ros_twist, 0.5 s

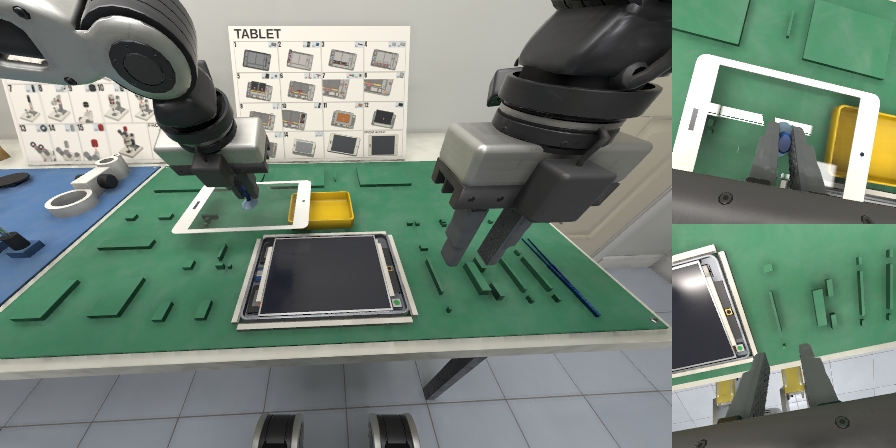R 279 -140 86, 0 0 -100, 4 -100 0, 30. L 429 143 64, 43 2 -90, 5 -100 1, 11. Base. Head 0 41. Camera 124 0 260, 75 0 -66, 0 -100 0

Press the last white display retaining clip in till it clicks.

right_twist: {linear: {x: -0.031, y: -0.199, z: 0.042}, angular: {x: 0.00, y: 0.00, z: 0.00}}
right_gripper: {position: 0.030}
left_twist: {linear: {x: -0.164, y: -0.187, z: -0.008}, angular: {x: 0.00, y: 0.00, z: 0.00}}
left_gripper: {position: 0.000}
cmd_vel: {linear: {x: 0.000, y: 0.000}, angular: {z: 0.000}}
head: {pan: 0.00, tilt: 0.00}
